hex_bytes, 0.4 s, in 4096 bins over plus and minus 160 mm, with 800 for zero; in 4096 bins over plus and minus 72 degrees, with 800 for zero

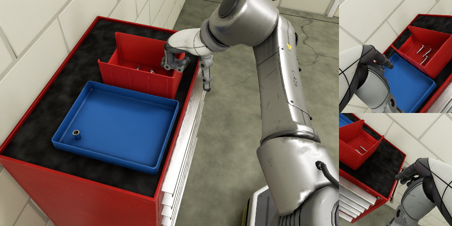R 263 475 827, 0 100 0, -96 0 27, 104, tips 9 -10 133, 25 112 135, 7 113 135, -11 113 131. L 49 485 497, -1 100 -1, 83 0 -56, 74, tips 9 10 133, 17 -113 134, 7 -47 80, -11 -43 71. Camera 724, 2 79 62, 100 -2 0

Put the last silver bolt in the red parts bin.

8008008008008008000008008008008008008008008008008008008007818EE7D980D8148274B1800800800800800800800800800800800800
